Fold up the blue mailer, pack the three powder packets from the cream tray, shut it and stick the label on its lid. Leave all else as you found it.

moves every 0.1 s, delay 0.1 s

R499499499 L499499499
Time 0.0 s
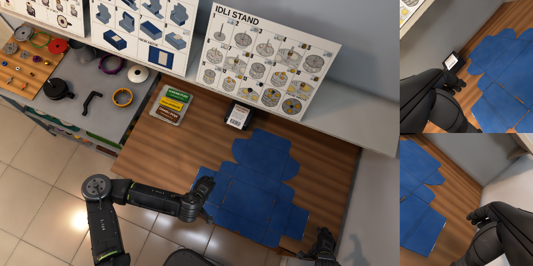C568 R607787258500600500552500585081t513490603i518589604m503589605r489590602l476588586e592767167 L505777301499600500448499415080t513510603i518411604m503410605r489410602l476412586e417732294

B501504497
B503516489
L499500500 B506531478
B508544469
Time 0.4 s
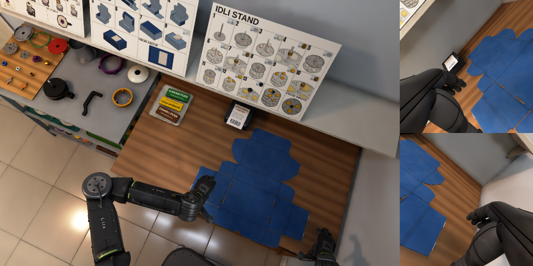C568 R606788257499600501555500584081t513490603i518589604m503589605r489590602l476588586e587767168 L505777304498600500445499416080t513510603i518411604m503410605r489410602l476412586e416732300

B510553463
B511557461
B511554462
B510547467
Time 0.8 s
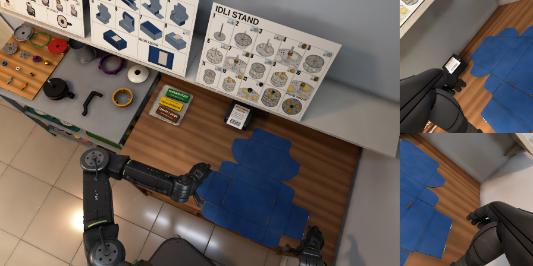C568 R595787261500600500563500577081t513490603i518589604m503589605r489590602l476588586e568767172 L500778318499600500437499423080t513510603i518411604m503410605r489410602l476412586e413732322

B507535475
B504520486
hold
hold
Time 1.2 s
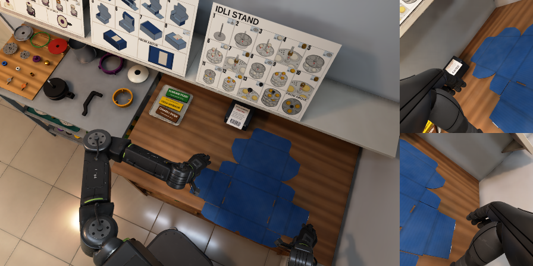C568 R591787263500600500567500574081t513490603i518589604m503589605r489590602l476588586e560766174 L500778324499600500433499426080t513510603i518411604m503410605r489410602l476412586e413732332

hold
hold
hold
R497500501501492500500e508489491 L499503496500506499500e498497500
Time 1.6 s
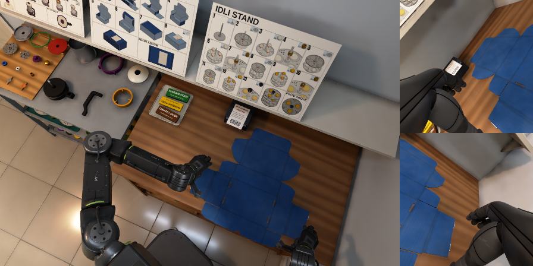C568 R592787262500600500567500574081t513490603i518589604m503589605r489590602l476588586e560767175 L500777323499600500433499426080t513510603i518411604m503410605r489410602l476412586e412732332

R496501500502484500500e515478482 L500505489501512498500e494497500
R496503498503478500500e518472477 L501507484501517497500
R496503498504476500500e514476480 L502508482501518497500
R496503499504475500500 L501508482501519497500
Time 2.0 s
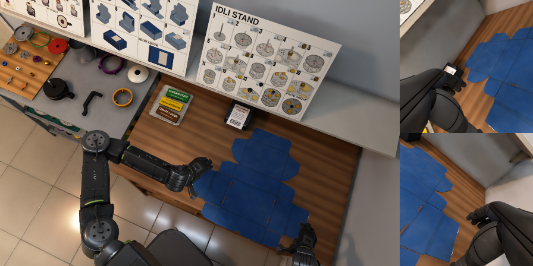C568 R591788262500600502551498586081t513490603i518589604m503589605r489590602l476588586e565760169 L501779319501600501422502437080t513510603i518411604m503410605r489410602l476412586e410732331

R495502500504475500500 L501509482500519497500
R495502500504475500500 L501509483500519497500
R495502499504475500500 L501510483500519496500
R496502498504475500500 L502509483501519496500
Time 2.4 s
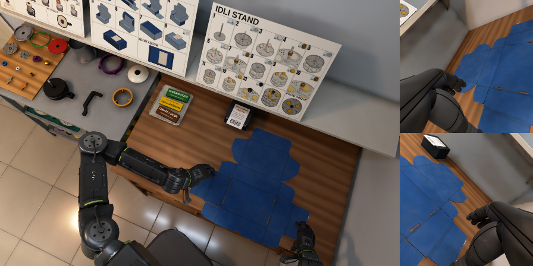C568 R589789262499600506524494597081t513490603i518589604m503589605r489590602l476588586e566756166 L501783314505600501411504455080t513510603i518411604m503410605r489410602l476412586e407732330

R496503498504475500500 L502509482501519496500
R495503499504475500500 L502510482501518497500
R495503500503475500500 L502510483501518497500
R495502500503475500500 L502510483500519497500
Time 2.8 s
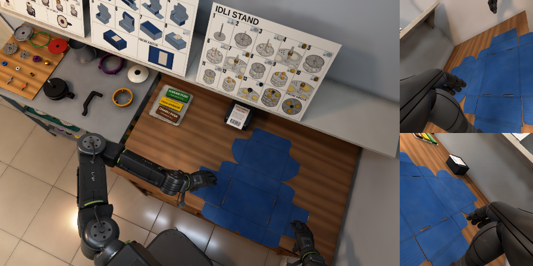C568 R588790262496599510496490599081t513490603i518589604m503589605r489590602l476588586e568754166 L503786308508600501404508475080t513510603i518411604m503410605r489410602l476412586e406733330

R496502500503475500500 L502509482500519497500
R496502500504475500500 L501509482500519497500
R495502500504475500500 L501508482501519496500
R495503499504475500500 L501509483501519496500
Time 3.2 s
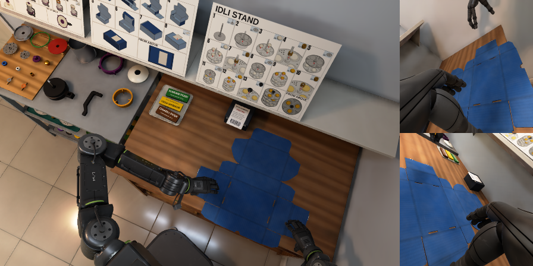C568 R587791263493599512469487594081t513490603i518589604m503589605r489590602l476588586e568755169 L503789302512599499401512496080t513510603i518411604m503410605r489410602l476412586e406734330

R494503500503475500500e505500517 L501508483501519496500e505497503
R495503500503475500500e509493517 L501509483500518497500
R496502501503477500500e511489516 L502508484500517497500
R497501500502484500500e509490512 L501506489500513498500
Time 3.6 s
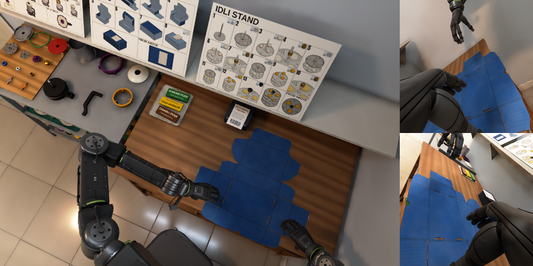C568 R585793263490599513444483581081t513490603i518589604m503589605r489590602l476588586e571754174 L504792297515599498403515517080t513510603i518411604m503410605r489410602l476412586e408733330

R498500500501491500500 L500503494
hold
R499499499
hold
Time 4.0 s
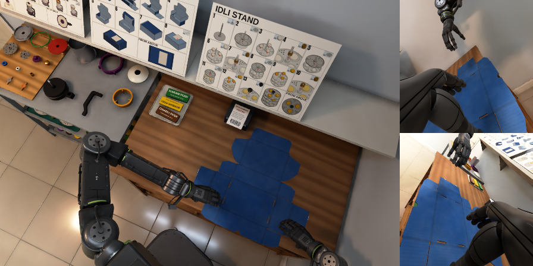C568 R585793263489598513438483576081t513490603i518589604m503589605r489590602l476588586e572752176 L504793296516599497404517523080t513510603i518411604m503410605r489410602l476412586e409733331

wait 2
L499500499
L499500498
R498499499
L499499498
hold
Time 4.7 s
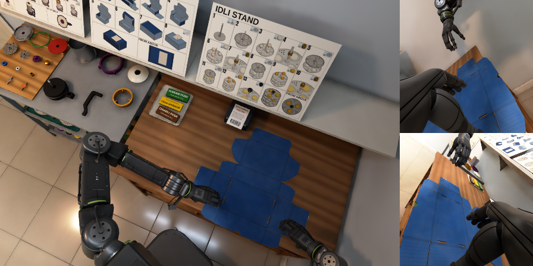C568 R585793263489598513438483576081t513490603i518589604m503589605r489590602l476588586e572752176 L504793295516599496404516523080t513510603i518411604m503410605r489410602l476412586e409733331

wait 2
R499501499 L499502500
R499507499e500507501 L499507500e501507500
R499516499e500516501 L499516499e501516500
R499525499e500525501 L499525499e501525500
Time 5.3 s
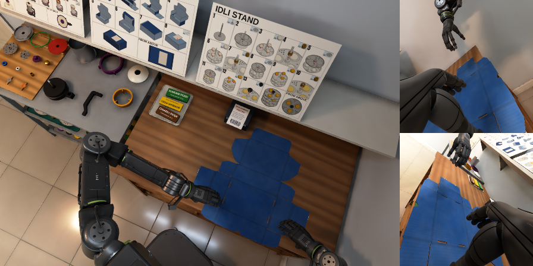C568 R585794263489598513438483576081t513490603i518589604m503589605r489590602l476588586e572754176 L504794295516599497404516523080t513510603i518411604m503410605r489410602l476412586e409735331

R500532499e499530501 L499532499e501531500
R500534500e499532502 L499534500e501532500
R499532500e499531502 L499532499e501532500
R499529500e499530501 L499530499e501530500
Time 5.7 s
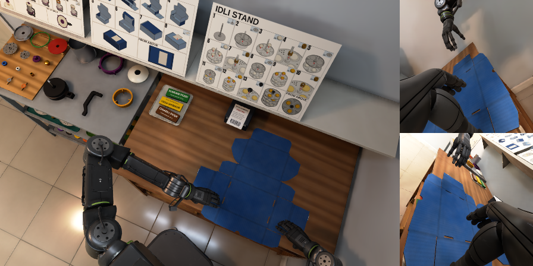C568 R585804263489598513438483576081t513490603i518589604m503589605r489590602l476588586e572764176 L504804295516599497404516523080t513510603i518411604m503410605r489410602l476412586e409745330

R499527499e500529501 L499527499e501528500
R499527499e500528501 L499527499e501528500
R499525499e500527500 L499525499e501527501
R499520499e501526500 L500521499e501524501
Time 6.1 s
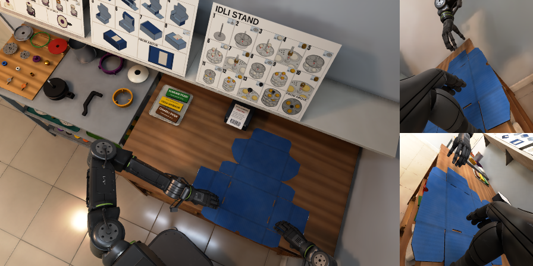C568 R585814263489598513438483576081t513490603i518589604m503589605r489590602l476588586e572773176 L504814295516599497404516523080t513510603i518411604m503410605r489410602l476412586e409754330

R499512500e501518500 L500513500e501516501
hold
L499501500
R499500499
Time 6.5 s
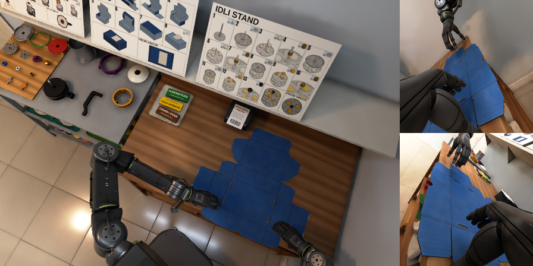C568 R585818263489598513438483576081t513490603i518589604m503589605r489590602l476588586e572777176 L505818295516599496404517523080t513510603i518411604m503410605r489410602l476412586e409758331

hold
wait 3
Li499500500m500510501r500506501l500501500
Li497500500m500537490r500528499l501515506
Li496500500m501550470r501552479l504541500
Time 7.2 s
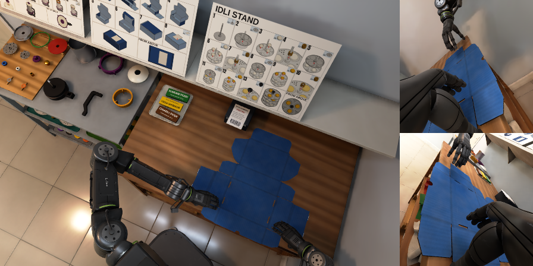C568 R585818263489598513438483576081t513490603i518589604m503589605r489590602l476588586e572777176 L504818295516599497404516523080t513510603i517411604m503416606r490413603l476413586e409758331

Li496500500m502539461r502549457l506553479
Lm502518469r501528459l504538462
Lm501504486l502516465
Lm500502494r500500490l500500483
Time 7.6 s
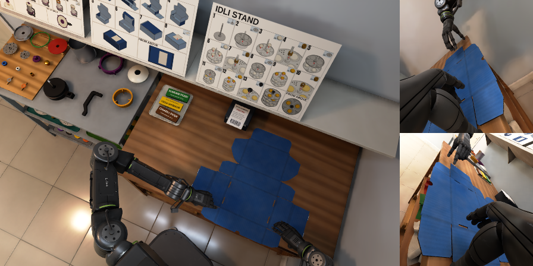C568 R585818263489598513438483576081t513490603i518589604m503589605r489590602l476588586e572777176 L504818295516599497404516523060t513510603i513412604m505463567r491467562l482468562e409758331

Lm500500496r500500495l501500495
Lm500500497l500500497
Ri499500500m500490501r500495501l500499500 Ll500500498
Ri497500500m500463490r500472498l501485506 Lr500499499
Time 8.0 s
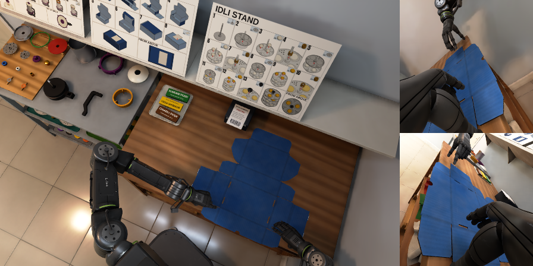C568 R585818263489598513438483576081t513490603i518589604m503589605r489590602l476588586e572777176 L504818295516599497404516523060t513511603i513412604m505463562r491467556l482467551e409758331

Ri496500500m501450470r501448478l504459500
Ri496500500m502461461r502452460l506447479
Rm502482469r501473458l504462462
Rr500493475l501484465
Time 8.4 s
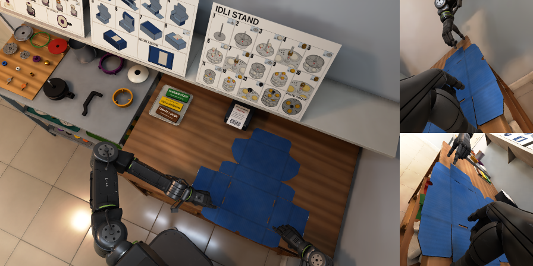C568 R585818263489598513438483576061t513490603i513589604m505539573r491536574l481539579e572777176 L504818295516599497404516523060t513511603i513412604m505463562r491466555l482467550e409758331

Rm500498494r500499492l500500483
Rm500500496r500500498l501500496
R499507500t500505501i500495501r501500497l501500497 L501507498t500495501i500505501
R497523501t500509500i500490496e499502503 L504523497t500491500i500510496
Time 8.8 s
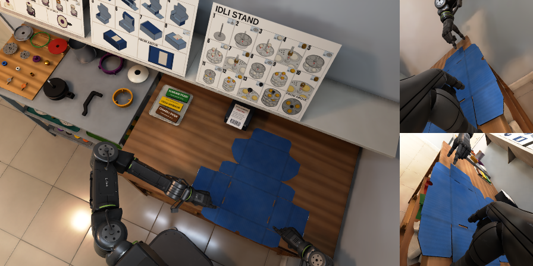C568 R585818263489598513438483576060t513490603i513587604m505537563r491534559l482533553e572777176 L504818295516599497404516523060t513511603i513413604m505463562r491466555l482467550e409758331

R496535501501500500500t500511496i500488492e497506504 L506535496t500489496i500512492
R496536501t500513489i500491489r500500499e496507505 L505536496t500487489i500509489
R496527501t500512487i500491488 L504527496t500488487i500509488
R494515501t500511490i500497494 L504515496t500489490i500503494
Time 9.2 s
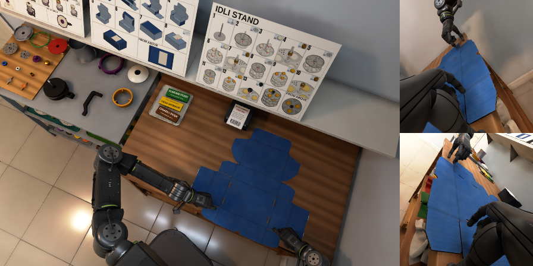C568 R584828264488598514438482576038t513505598i513573597m505537562r492534556l482533550e571779177 L506828294516599496404516523038t513496597i513427597m505463562r491466555l482467550e412764329

R493507501t500504495i500496496 L505508496t500495495i500504496
R493503502t500503499i500497499 L506503497t500497499i500503499
R494501502t501503500i501494499r500500499 L505501498t501497500i501506499m500500499l501500499
Rt501510498i501489497m500500497r500500498l500500498 L504501498t502490498i502511497m500500497r500500498l501500498
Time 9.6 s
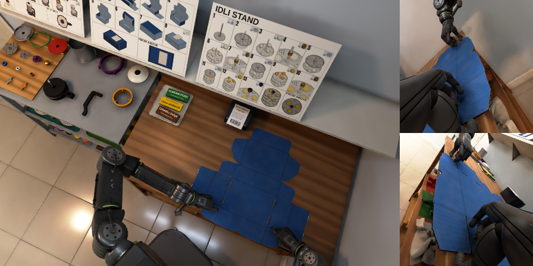C568 R582830264489598514438482576028t512511591i513567591m505537562r492534556l482533550e570780177 L508830293516599497404516523027t512488590i513433591m505463562r491466555l482467550e414766329

Rt502516497i502485496r500500497l501500498 L502501499t502484497i502515495
Rt502501500i500503501m500500501r500500501l500500501 Lt501499500i499497501m500500501r500500501l500500501
Rl500500501 Lt502500501l500500501
Rt505499500r500500502
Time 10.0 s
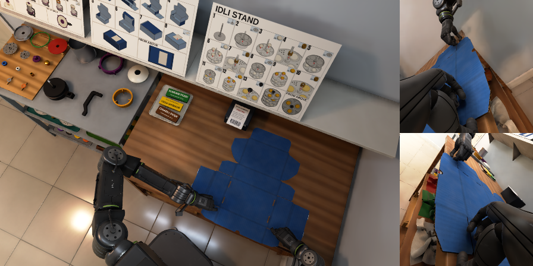C568 R582830264489598514438482576022t510513590i514559590m505537561r492533555l482532549e570780177 L508830293516599497404516523022t512487590i514441590m505463561r492466554l482467550e414766329

hold
Rt505501500 Lt502499500i500499500
hold
Rt505502500
